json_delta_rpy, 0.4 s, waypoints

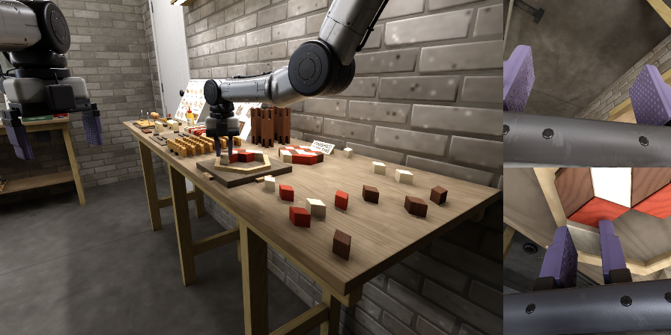R 533 -320 62, 0 0 -100, -80 -60 0, 25. L 517 106 178, 0 0 -100, 0 -100 0, 94. Base. Camera 0 294 274, 55 -78 -31, -82 -57 -3

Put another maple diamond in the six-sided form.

{"right": {"position": {"x": 0.0, "y": 0.0, "z": -2.0}, "grip": 0.38}, "left": {"position": {"x": 0.1, "y": 0.1, "z": 0.1}}}
